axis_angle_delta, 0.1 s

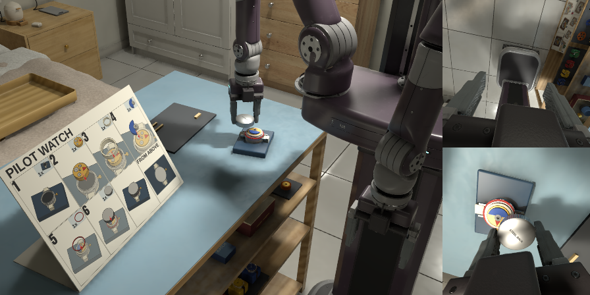R -23 -449 84, 0 -1 -100, 65 -76 0, 57. L 342 70 140, 0 0 -100, 0 -100 0, 94. Base. Camera 1075 197 827, -69 -46 -56, -55 83 0

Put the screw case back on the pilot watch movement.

right position: -0.1 2.8 -0.5; rotation: 0.07 -0.06 1.00 3.6; gripper: 4.7
left position: 0.0 -0.1 0.0; rotation: -0.90 -0.21 -0.37 0.1
base: 0.0 0.0 0.0
